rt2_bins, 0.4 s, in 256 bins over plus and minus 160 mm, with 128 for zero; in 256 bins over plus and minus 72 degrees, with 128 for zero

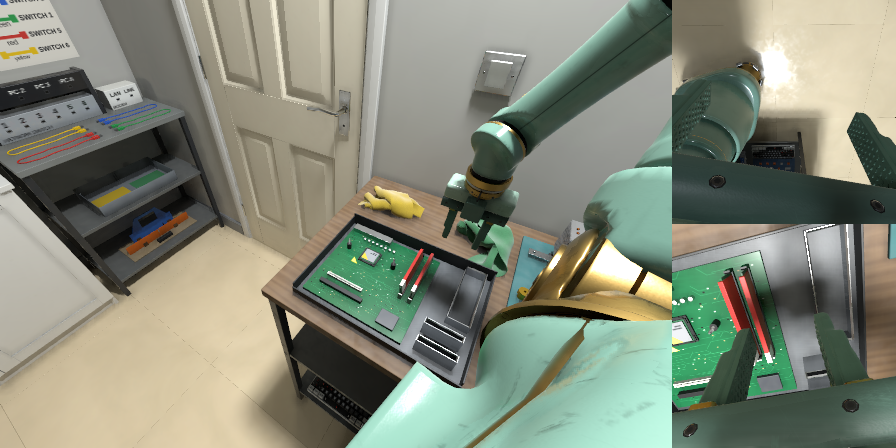R 243 -513 161, 1 0 -100, -97 -24 -1, 48. L 221 520 218, 1 0 -100, 100 0 1, 110. Base. Head -43 43. Camera 123 -57 567, 54 -50 -68, -68 -73 0

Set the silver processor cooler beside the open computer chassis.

0 90 79 133 128 128 128 124 128 128 128 128 128 128 0 128 128 128 128 128
